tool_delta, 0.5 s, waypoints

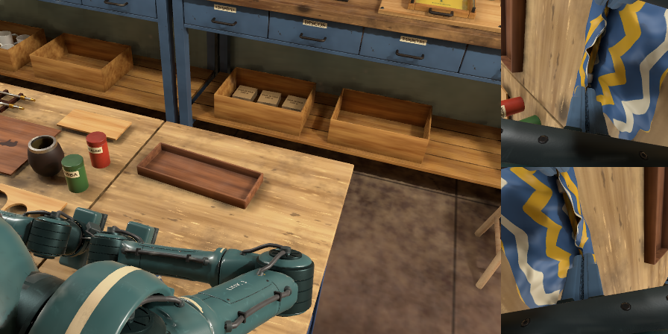R -170 791 676, 21 74 64, 25 -67 70, 2. L -274 790 709, 22 73 64, -24 68 -69, 2. Base. Camera 816, 2 63 77, 100 -4 0

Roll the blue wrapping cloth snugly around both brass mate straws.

R500492498495500500502 L499509498504500500502 B500500500
